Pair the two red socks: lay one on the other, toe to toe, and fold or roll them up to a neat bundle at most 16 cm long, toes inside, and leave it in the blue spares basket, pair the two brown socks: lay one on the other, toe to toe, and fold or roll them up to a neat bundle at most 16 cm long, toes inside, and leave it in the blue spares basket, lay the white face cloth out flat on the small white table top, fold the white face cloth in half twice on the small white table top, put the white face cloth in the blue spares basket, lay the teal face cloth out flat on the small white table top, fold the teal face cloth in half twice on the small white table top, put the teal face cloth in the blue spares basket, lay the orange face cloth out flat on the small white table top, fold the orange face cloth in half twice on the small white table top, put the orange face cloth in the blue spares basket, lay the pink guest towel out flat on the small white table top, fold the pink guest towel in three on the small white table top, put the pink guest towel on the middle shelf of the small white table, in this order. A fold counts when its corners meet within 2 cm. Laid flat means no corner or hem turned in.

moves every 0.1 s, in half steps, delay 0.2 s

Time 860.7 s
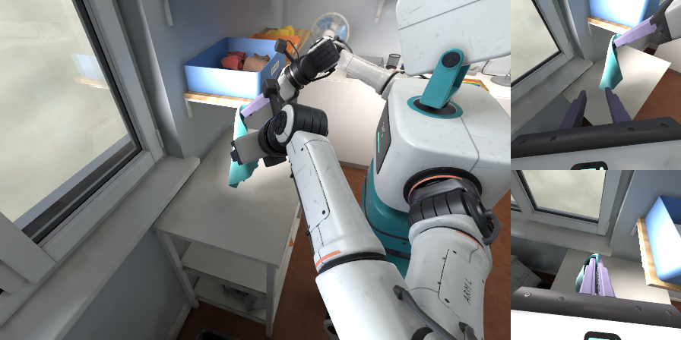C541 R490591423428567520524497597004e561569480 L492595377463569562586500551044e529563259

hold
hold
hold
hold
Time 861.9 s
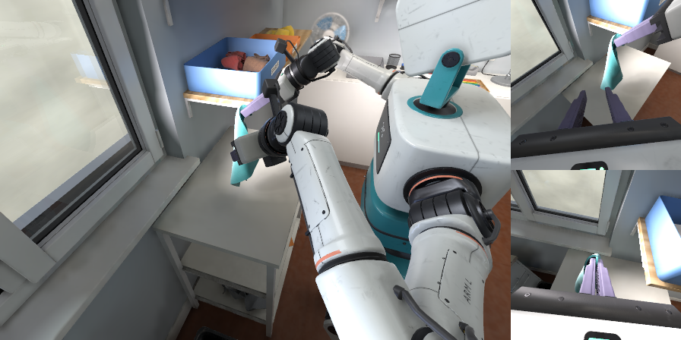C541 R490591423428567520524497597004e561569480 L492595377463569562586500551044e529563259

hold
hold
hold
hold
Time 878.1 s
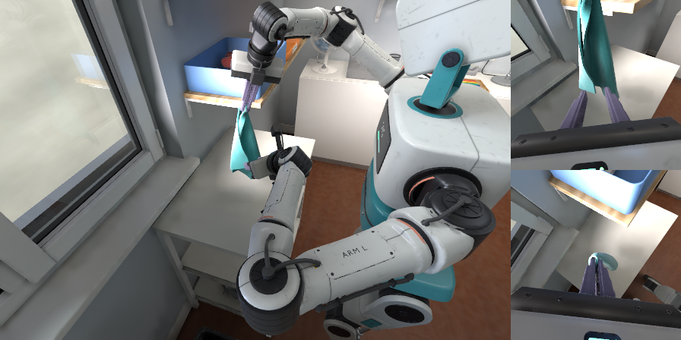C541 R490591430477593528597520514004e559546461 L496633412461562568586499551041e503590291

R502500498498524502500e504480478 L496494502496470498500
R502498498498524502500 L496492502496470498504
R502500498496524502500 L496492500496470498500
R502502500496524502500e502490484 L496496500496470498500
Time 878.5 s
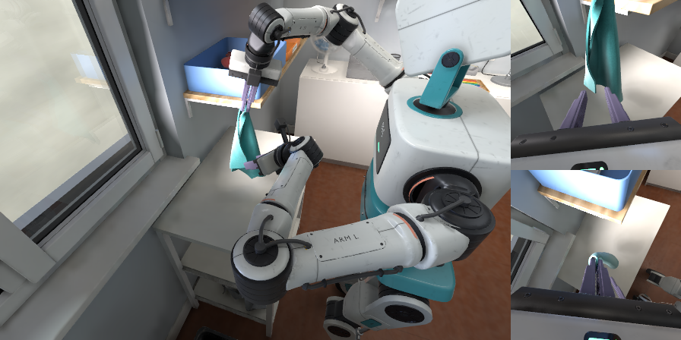C541 R491591430480593530598521498004e559543457 L495632413450565557575499567041e501589301

R502500500498520502500 L496498500498476498500
R502498498500514502500e505488487 L498496500498484498497
L500498498500490500500
hold
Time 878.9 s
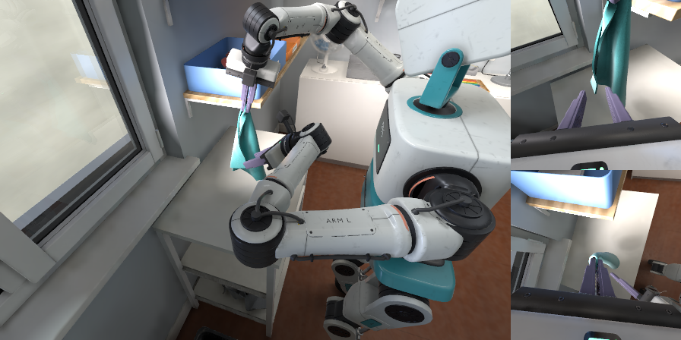C541 R492591430484594531596522481004e559542454 L494630413440567544559499581045e499588314

L500500500500500500507
hold
hold
hold
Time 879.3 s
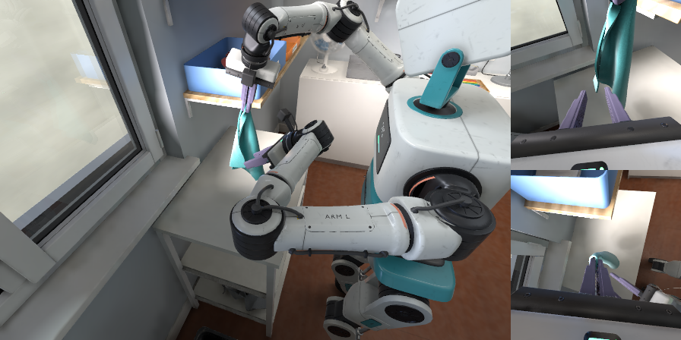C541 R492591430485594531595523479004e559541453 L494630413438567541555499583042e499588316

hold
hold
hold
hold
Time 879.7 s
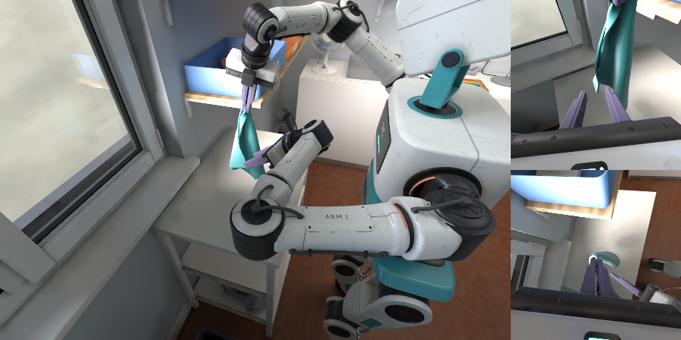C541 R492591430485594531595522479004e559541453 L494630413438567541555499583042e499588316

hold
hold
hold
hold
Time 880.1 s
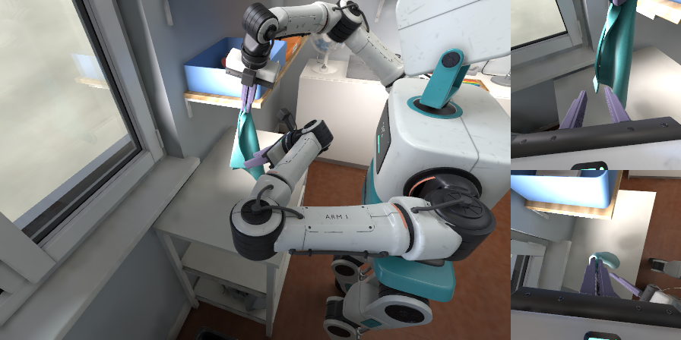C541 R492591430485594531595522479004e559541453 L494630413439567541555499583042e499588316

hold
hold
hold
hold
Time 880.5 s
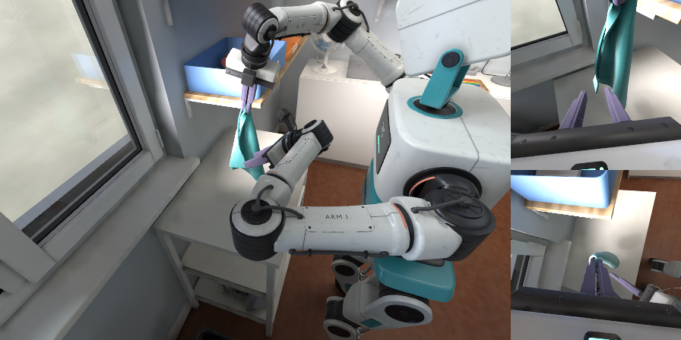C541 R492591430485594531595522479004e559541453 L494630413439567541555499583042e499588316

hold
hold
hold
hold
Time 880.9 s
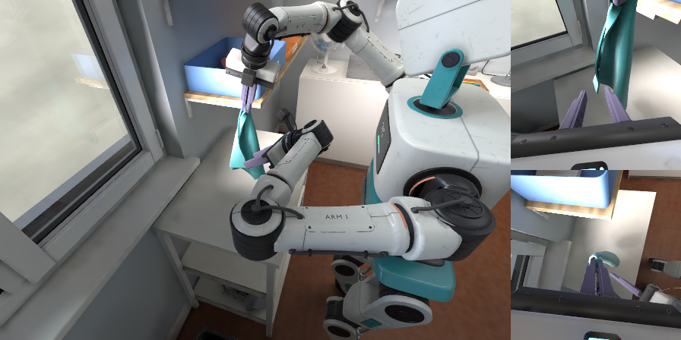C541 R492591430485594531595522479004e559541453 L494630413439567541555499583042e499588316

hold
hold
hold
hold
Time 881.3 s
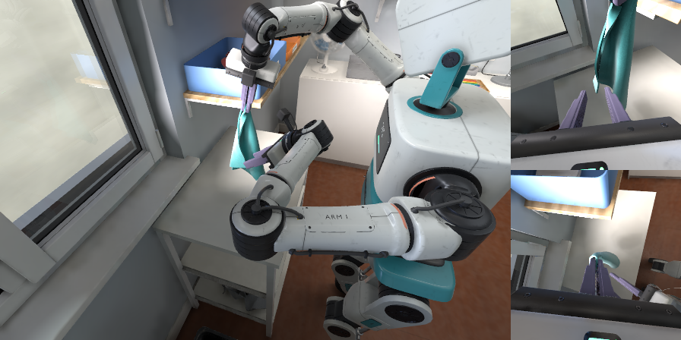C541 R492591430485594531595522479004e559541453 L494630413439567541555499583042e499588316

hold
L487508509500502500503
L474516517500502500493
L466524520500502502500e500506502
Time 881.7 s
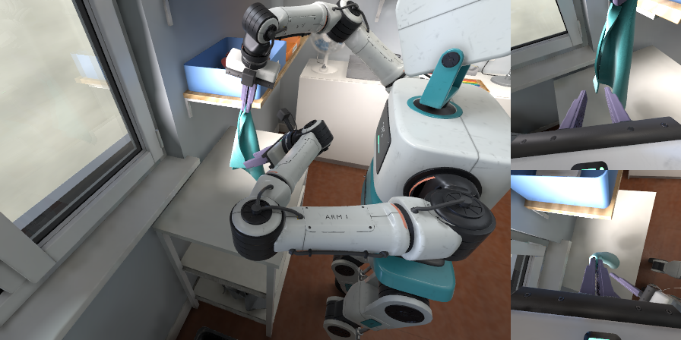C541 R492591430485594531595523479004e559541453 L493631413439567542556499583042e499588316

L465526524502504502488
L469520523502504502500
L478516516
L489508509500502500500
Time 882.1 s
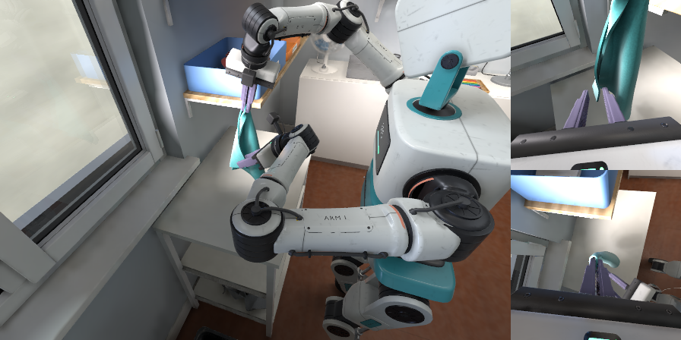C541 R492591430485594531595522479004e560541452 L486635418439566543557499582032e499590316

hold
hold
hold
L500500500
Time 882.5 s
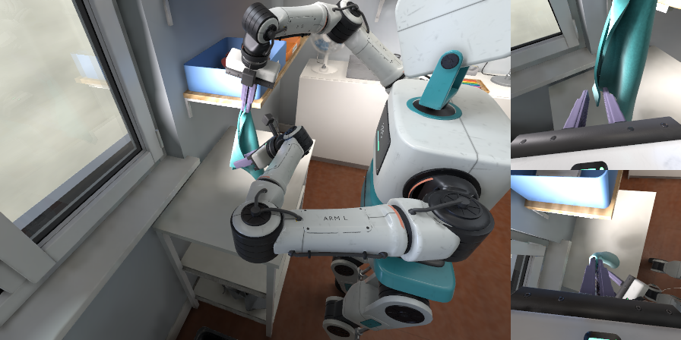C541 R492591430485594531595523479004e560541452 L484637420439566544558500581032e499591317

hold
L500500500500500500468
hold
hold
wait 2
